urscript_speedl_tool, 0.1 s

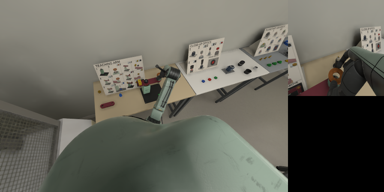R 135 627 569, -39 89 24, 54 0 84, 28, tips 21 24 130, 22 87 130, 8 54 76, -13 51 67. Base. Head -34 60. Camera 830, 0 87 50, 100 0 0

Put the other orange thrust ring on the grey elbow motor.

speedl(in_tool([-0.025, 0.000, 0.040, 0.00, 0.00, 0.00]), a=5)
rq_move(227)
set_thumb([0.000, 0.000, 0.000])
set_index([0.000, 0.000, 0.000])
set_middle([0.000, 0.000, 0.000])
set_ring([0.000, 0.000, 0.000])
set_base([0.000, 0.000, 0.00])
set_head([0.00, 0.00])
